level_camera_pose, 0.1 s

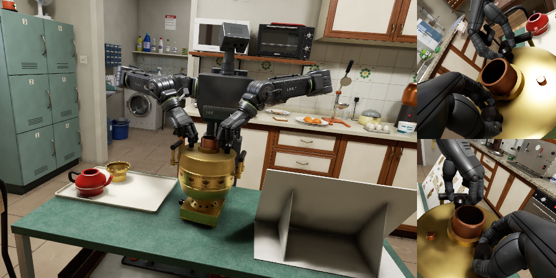R -36 253 830, 33 93 18, 47 0 -88, 20, tips 13 23 104, 20 55 105, 5 56 104, -8 36 47, -18 35 42. L 83 254 799, 0 100 0, 88 -1 48, 22, tips 13 -21 105, 21 -54 105, 5 -57 105, -8 -34 52, -17 -33 47. Base. Camera 532, 2 29 96, 100 -8 0
R491563458533593518547500412020t500500500i500500500m500500500r500500500l500500500 L521563450500600500588499548022t500500500i500500500m500500500r500500500l500500500 B500500500

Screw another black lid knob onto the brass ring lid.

R491563458533593518547500412005t502516495i499494498m501493498 L520563450500600501554499584025t499501500i500497500m500497500
